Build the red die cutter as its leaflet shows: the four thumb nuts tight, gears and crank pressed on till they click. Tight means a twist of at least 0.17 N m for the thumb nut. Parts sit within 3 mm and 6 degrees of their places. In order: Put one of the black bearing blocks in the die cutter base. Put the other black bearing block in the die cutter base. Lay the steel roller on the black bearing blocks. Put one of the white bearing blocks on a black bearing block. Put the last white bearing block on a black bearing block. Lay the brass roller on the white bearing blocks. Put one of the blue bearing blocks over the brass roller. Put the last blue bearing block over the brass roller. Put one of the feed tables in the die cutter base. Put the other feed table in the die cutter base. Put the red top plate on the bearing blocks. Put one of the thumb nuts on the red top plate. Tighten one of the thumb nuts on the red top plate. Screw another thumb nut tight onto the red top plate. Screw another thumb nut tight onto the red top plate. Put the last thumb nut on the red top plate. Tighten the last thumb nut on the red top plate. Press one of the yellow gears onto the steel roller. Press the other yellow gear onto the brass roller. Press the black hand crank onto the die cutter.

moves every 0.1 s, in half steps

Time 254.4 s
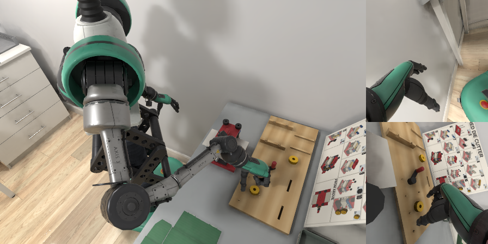C546 R545685350504594466599500513044t515504626i515584626m506543575r491540566l479539559e456621309 L456727491500600500403500476096t515512623i521394624m504394625r487393622l472396602e365629476

R500504500t500503499i500491500
R500504500t500508499i500495500
R500510500t500510500
R499520498t500510500i500499500
R499522498t501505500i501492499m500500499r500500499
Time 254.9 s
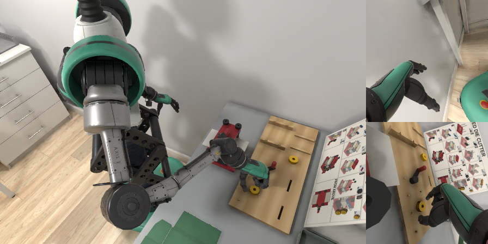C546 R545688350504594466599500513030t515514625i515576625m506543574r491540566l479539559e455622309 L456727491500600500403500476096t515512623i521394624m504394625r487393622l472396602e365629476

R500518500t500499500i500499500m501500500r499500500
R501512502t500502500
Rt500503500m500500501
hold
Ri500501500
Rt500503500i500498500
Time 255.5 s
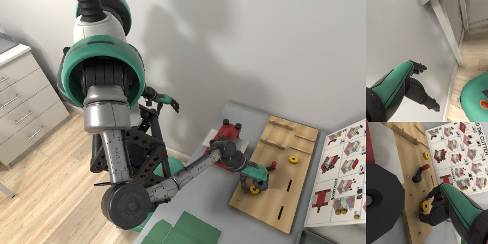C546 R545691350504594466599500513026t515518625i515575625m506543575r490540566l478539559e455624310 L456727491500600500403500476096t515512623i521394624m504394625r487393622l472396602e365629476

R500500500503500500500t500506500i500495500
hold
Rt500505500i500495500
Rt500505500i500495500
R500500500499500498500t500505500i500495500
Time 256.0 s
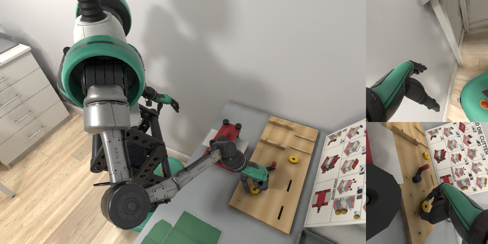C546 R545691350504594467599500513015t515525625i515568626m506543575r490540566l478539559e455624310 L456727491500600500403500476096t515512623i521394624m504394625r487393622l472396602e365629476

Rt500505500i500494500
Rt501506499i501494499m500500499
Rt502513496i502487496m500500497r500500497l501501498
R499490498t502521493i503481493
R499478498501500502500m500500497r500500497l501500497e506480488
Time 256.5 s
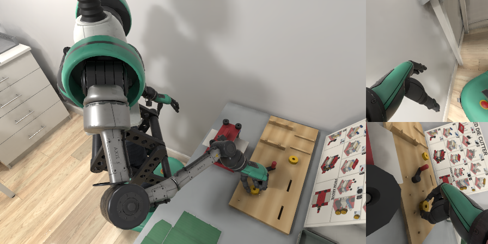C546 R545690350505594466599499513013t515527624i516566625m506543572r490540564l479540558e455623310 L456727491500600500403500476096t515512623i521394624m504394625r487393622l472396602e365629476

R493472501508502501500t502515496i502486496m500500497r500500497l501500498
R484470502517508502500t501508498i501492498m500500497l500500498
R472476504531514504500m500500497r500500497l500500498
R462480507547520504500t501509498i501491498m500500497l500500498
R452488510558524503500t501512497i501489497m500500497r500501497l500501498
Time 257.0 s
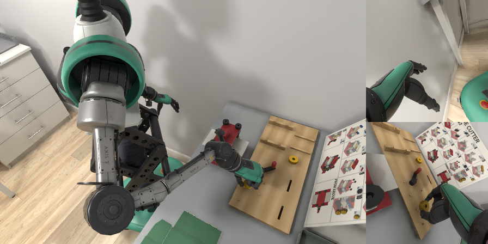C546 R538683353501600494600499500013t515526624i516566625m506543567r490540560l479540554e449615304 L456727491500600500403500476096t515512623i521394624m504394625r487393622l472396602e365629476

R446494512564526500500t501514496i501487496m500500497l500501498
R442498513566528496500t502516496i502485496m500500497r500501498l500501498
R442502513566530494500t502518495i503483495m500501498r500501498
R442506513565528489500t502520494i503481494l500501499
R442508517566528484500m500501499r500501499
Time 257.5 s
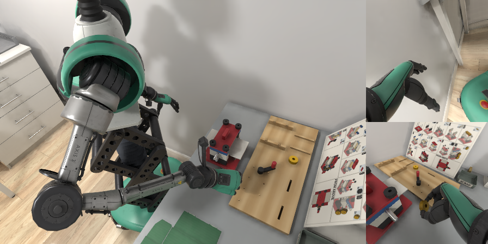C546 R522683359514584552597499474013t515527624i516566625m507544563r490541557l478541551e421614308 L456727491500600500403500476096t515512623i521394624m504394625r487393622l472396602e365629476

R443510522565528482500r500502499
R446514525562528479500
R451514526555526479500
R460512529547522478500
R474510531536516481500
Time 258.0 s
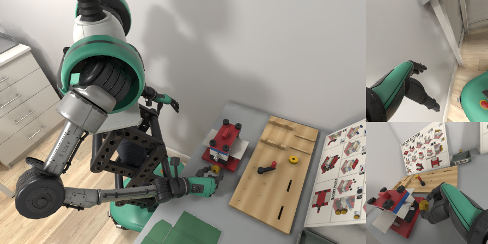C546 R511684367544544578588499452013t515527624i516566625m507545563r490543556l478542551e407614316 L456727491500600500403500476096t515512623i521394624m504394625r487393622l472396602e365629476

R486508531526512487500
R500504528515506493500t502514497i502485496
R507502525t501508498i500491498
R507500515
hold
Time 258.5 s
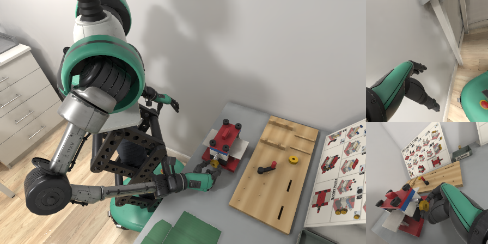C546 R511685373549535580586500448014t515527624i515567625m507545563r490543556l478542551e407619320 L456727491500600500403500476096t515512623i521394624m504394625r487393622l472396602e365629476

R501498502
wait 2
R500500500502502499500
R501500502
R503500508502502499500
R508498514
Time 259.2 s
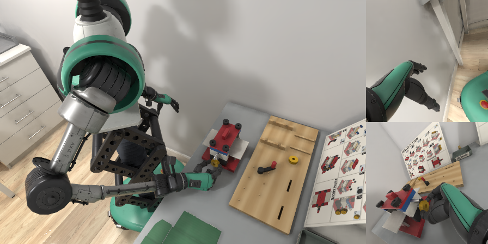C546 R512685374550534580585500447014t515527624i515567625m507545563r490543556l478542551e406620321 L456727491500600500403500476096t515512623i521394624m504394625r487393622l472396602e365629476

R507500512
hold
hold
hold
R500498500
hold
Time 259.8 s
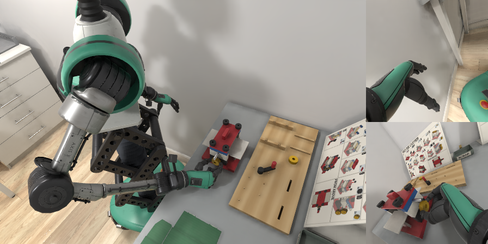C546 R513685375550534580585500447014t515527624i515567625m507545563r490543556l478542551e406622323 L456727491500600500403500476096t515512623i521394624m504394625r487393622l472396602e365629476

R502498506
R507500512
R510500515
R508500514
R506500511t500509498i502490497
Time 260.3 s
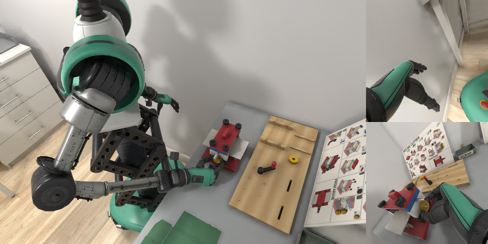C546 R514685378550534580585500447014t515526624i515566625m507545563r490543556l478542551e406624325 L456727491500600500403500476096t515512623i521394624m504394625r487393622l472396602e365629476

Rt500512498i502488497
Rt501514497i502486496
Rt502516496i503485496
Rt502518495i503483495
Rt502520494i503481494
R504498505
R501498502
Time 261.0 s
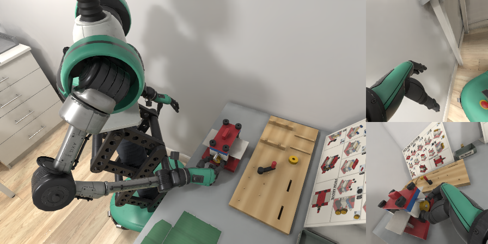C546 R514685378550534580585500447013t514527624i515566625m507545563r490543556l478542551e406624325 L456727491500600500403500476096t515512623i521394624m504394625r487393622l472396602e365629476

R499500498
R498500494
R498500494t502514497i503485496
R496500495t501511498i502489497
Rt501509498i501491498
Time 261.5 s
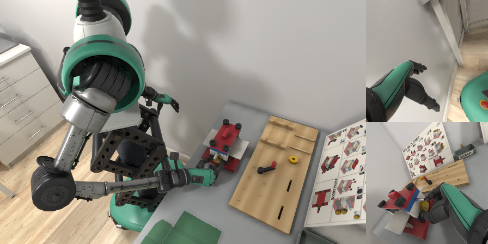C546 R514685377550534580585500447014t515527624i516566625m507545563r490543556l478542551e406623324 L456727491500600500403500476096t515512623i521394624m504394625r487393622l472396602e365629476

Rt501511497i501489497
Rt501514496i501486496
Rt501513497i501487497
Rt501505499i501495499
Rt500499500i501500500
Rt500498500i501501500
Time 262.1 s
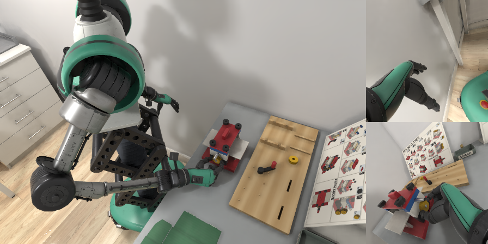C546 R514685377550534580585500447015t515526624i515568626m507545563r490543556l478542551e406623324 L456727491500600500403500476096t515512623i521394624m504394625r487393622l472396602e365629476

Rt500498500i500502500
Rt500498500i500502500
Rt500495500i500504500m500500501
Rt500494500i500505500m500499505r500499502l500500503
Rm500500506r500498506l500499504
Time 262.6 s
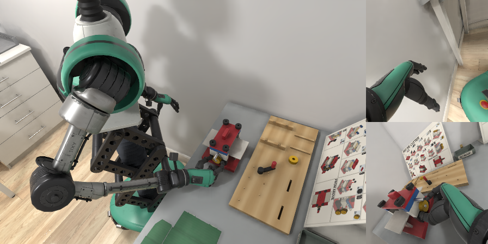C546 R513685377550534580585500447023t515521624i516573626m507544565r490543556l478542552e406623324 L456727491500600500403500476096t515512623i521394624m504394625r487393622l472396602e365629476

Rm500500506r500499504
Rm500500506r500497504l501497504
Rm500499505r500498504l501498503
Rl501499503
R494500489
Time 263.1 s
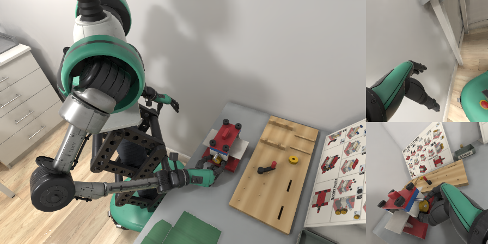C546 R513685377550534580585500447025t515518624i516574626m507543573r490539563l478539558e406623324 L456727491500600500403500476096t515512623i521394624m504394625r487393622l472396602e365629476

R489498476r500501502
R487498464497500502500l500500501
R492496461494498505500
R507492464488492507500
R528488470480488511500
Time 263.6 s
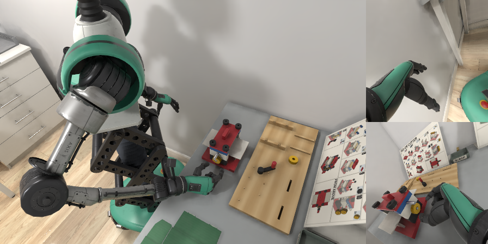C546 R512684368547539579586500449025t515518624i516574626m507543574r490540566l479539559e407616317 L456727491500600500403500476096t515512623i521394624m504394625r487393622l472396602e365629476

R552484479468484515500
R568482487459482519500
R579480496454478519500
R585480504451476518500e573542493
R588480512448476518500e600540487
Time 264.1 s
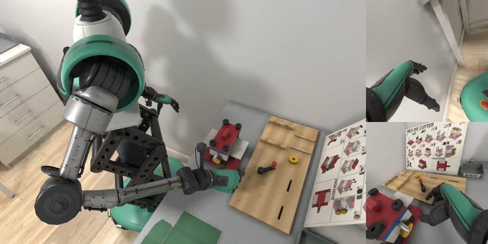C546 R529681365523572565594500467025t515518624i516574626m507543574r490540566l479539559e419621314 L456727491500600500403500476096t515512623i521394624m504394625r487393622l472396602e365629476

R588482515446478515500e622526483
R585482517446478512500e634512486
R582484520445476511500
R581486522444476506500
R581486525444476503500
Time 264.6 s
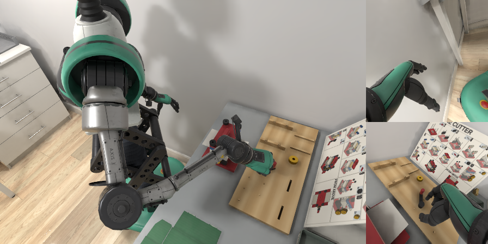C546 R549678368504596528599500486025t515518624i516574626m507543574r490540566l479539559e454625312 L456727491500600500403500476096t515512623i521394624m504394625r487393622l472396602e365629476

R578488528443476502500
R575490530443474499500
R572490533442474495500
R569494535441474493500
R565500538440474489500
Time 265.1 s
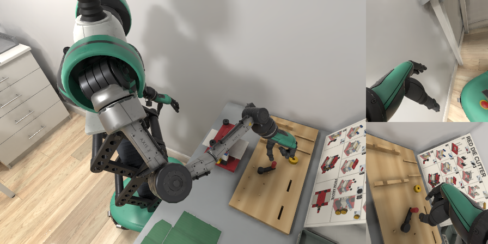C546 R572676373503595470599501512025t515518624i516574626m507543574r490540566l479539559e481629329 L456727491500600500403500476096t515512623i521394624m504394625r487393622l472396602e365629476

R560504537442472485500
R552510533448474485500
R542518528455478485500
R531526524463482486500
R519532518473484488500
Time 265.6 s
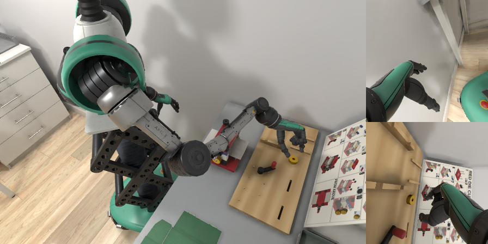C546 R586679379523570432595501533025t515518624i516574626m507543574r490540566l479539559e492630345 L456727491500600500403500476096t515512623i521394624m504394625r487393622l472396602e365629476

R509532511485490491500
R502530506
R500520503500498500500
hold
hold
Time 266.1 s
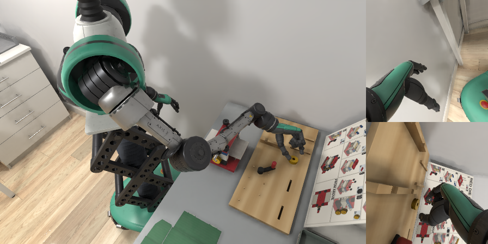C546 R587684380528564428593500537025t515518624i516574626m507543574r490540566l479539559e492632348 L456727491500600500403500476096t515512623i521394624m504394625r487393622l472396602e365629476

hold
R499508498502500499500
R499518496502502499500
R498524497
R500524500
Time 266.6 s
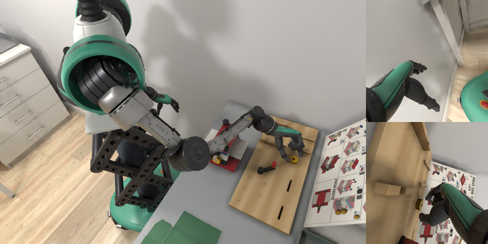C546 R587688380528564429593500536025t515518624i516574626m507543574r490540566l479539559e491633349 L456727491500600500403500476096t515512623i521394624m504394625r487393622l472396602e365629476

R500522500
R500518500
hold
R498502501
hold
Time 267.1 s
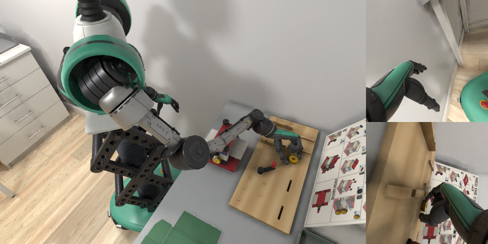C546 R587692380528564429593500536025t515518624i516574626m507543574r490540566l479539559e491633350 L456727491500600500403500476096t515512623i521394624m504394625r487393622l472396602e365629476

R500500500
Rt500503500i499496500
R500500500503500500500t500505500i499494500
Rt500505500i500494500
R500500500500500500500t500505500i500493500
Rt500505500i500493500
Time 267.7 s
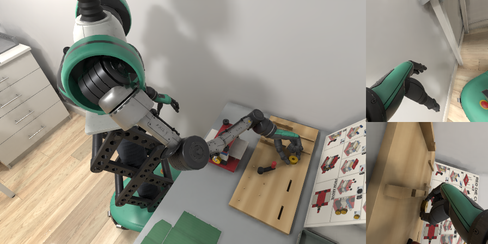C546 R587692380528565429593499536017t515524624i515568626m507543574r490540566l479539559e491633350 L456727491500600500403500476096t515512623i521394624m504394625r487393622l472396602e365629476

Rt500505500i500493500
Rt501505499i501494498
Rt501512497i502487496m500500498r500500498l501501498
R500496500t502520494i503481493m500500497r500500497
R500484500t502521493i503481493m500500497r500500497l501500497
